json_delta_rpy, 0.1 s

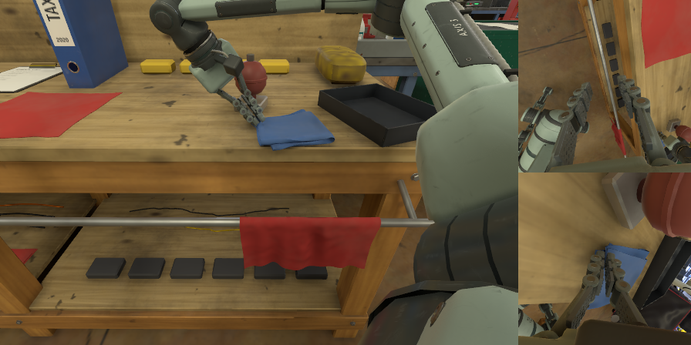R 515 -432 882, -21 -53 -82, -29 -76 57, 2. L 651 103 1048, 25 -24 -94, 66 -67 35, 44. Camera 130 -62 1107, 58 -58 -57, -70 -71 0

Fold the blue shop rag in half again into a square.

{"right": {"position": {"x": 0.7, "y": -0.5, "z": -0.3}, "grip": 0.03}}
